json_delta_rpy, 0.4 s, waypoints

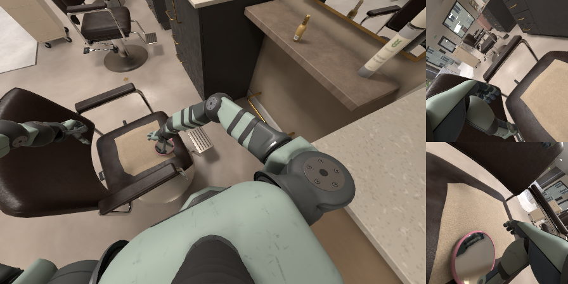R 540 92 71, 1 0 -100, 70 71 0, 81, tips 12 -31 89, 18 110 90, 3 111 91, -11 111 88. L 589 333 273, 1 -1 -100, -99 -10 0, 64, tips 13 -1 105, 18 -78 105, 4 -77 105, -10 -78 102. Camera 110 -24 794, 39 -19 -90, -43 -90 0

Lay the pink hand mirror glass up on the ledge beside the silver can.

{"right": {"position": {"x": 0.3, "y": -0.9, "z": -35.9}, "rotation": {"roll": 6.6, "pitch": 1.8, "yaw": 1.1}, "thumb": {"thumb_x": 0.0, "thumb_y": -0.2, "thumb_z": -0.2}, "index": {"index_x": -0.1, "index_y": 0.0, "index_z": 0.0}, "middle": {"middle_x": 0.1, "middle_y": 0.0, "middle_z": -0.1}, "ring": {"ring_x": 0.1, "ring_y": 0.1, "ring_z": -0.1}}, "left": {"position": {"x": 0.0, "y": 0.0, "z": 0.1}, "thumb": {"thumb_x": 0.0, "thumb_y": -0.1, "thumb_z": -0.2}, "index": {"index_x": 0.0, "index_y": 0.2, "index_z": 0.8}, "middle": {"middle_x": 0.0, "middle_y": 0.2, "middle_z": 0.0}, "ring": {"ring_x": -0.1, "ring_y": -0.5, "ring_z": -0.1}}}
